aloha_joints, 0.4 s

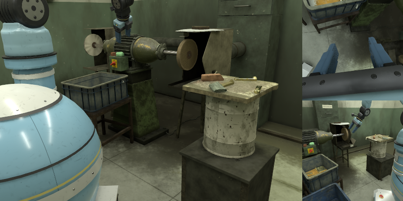R joints 34 26 -13 132 93 34 -2, 619 -310 858, 58 8 -81, 65 -65 40, 64. Camera -789 -436 964, 95 -1 -32, -2 -100 -2
[0.587, 0.457, -0.229, 2.297, 1.626, 0.586, -0.029, 0.69]

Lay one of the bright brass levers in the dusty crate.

[0.584, 0.475, -0.327, 2.244, 1.493, 0.393, 0.197, 0.61]
